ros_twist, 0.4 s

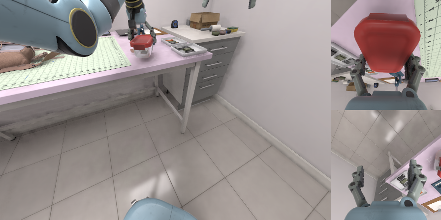R 633 1 212, -4 0 -100, 0 100 0, 104. L 718 337 77, 37 6 -93, -23 97 -3, 95. Camera 150 27 235, 66 23 -72, 33 -95 0

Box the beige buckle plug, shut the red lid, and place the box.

right_twist: {linear: {x: 0.000, y: 0.000, z: 0.000}, angular: {x: 0.00, y: 0.00, z: 0.00}}
right_gripper: {position: 0.104}
left_twist: {linear: {x: 0.069, y: -0.076, z: -0.018}, angular: {x: 0.00, y: -0.01, z: -0.19}}
left_gripper: {position: 0.086}
